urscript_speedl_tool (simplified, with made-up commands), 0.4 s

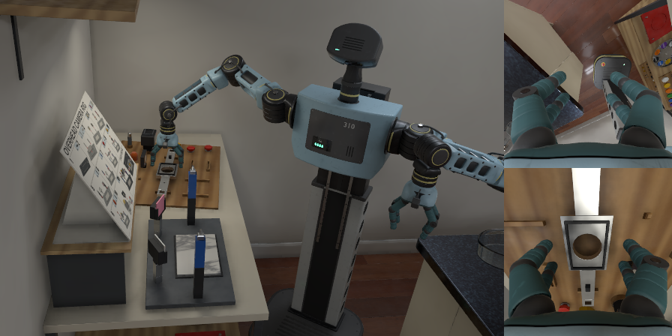R -264 907 1740, -1 100 0, -100 -1 -4, 98, tips 19 -57 131, 19 57 131, -19 57 132, -19 -57 131. L 479 678 1047, 0 100 0, -89 0 46, 60, tips 19 38 131, 19 -38 131, -19 -37 131, -19 38 131. Base. Camera 978, 4 46 89, 100 -9 0

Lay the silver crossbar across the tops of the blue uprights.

right: speedl(in_tool([-0.002, -0.002, 0.064, 0.00, 0.00, 0.00]), a=5)
right: rq_move(32)
right: set_thumb([0.000, 0.000, 0.000])
right: set_index([0.000, 0.000, 0.000])
right: set_middle([0.000, 0.000, 0.000])
right: set_ring([0.000, 0.000, 0.000])
left: speedl(in_tool([0.000, 0.000, 0.000, 0.00, 0.00, 0.00]), a=5)
left: rq_move(117)
left: set_thumb([0.000, 0.000, 0.000])
left: set_index([0.000, 0.000, 0.000])
left: set_middle([0.000, 0.000, 0.000])
left: set_ring([0.000, 0.000, 0.000])
set_base([0.000, 0.000, 0.000])
